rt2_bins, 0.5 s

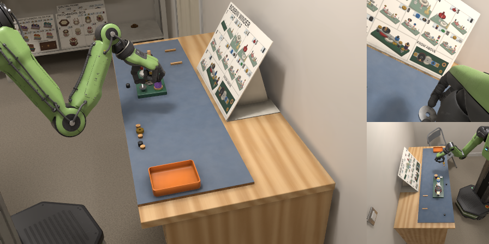R 475 -264 127, 3 5 -100, 83 -55 0, 11, tips 17 28 107, 18 64 108, 6 44 64, -10 42 58. Base. Camera -99 -1353 780, 45 70 -55, 82 -57 -6

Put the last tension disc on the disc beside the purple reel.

0 140 164 114 128 129 173 255 129 129 129 128 128 128 128 128 128 128 128 128 128 128 128
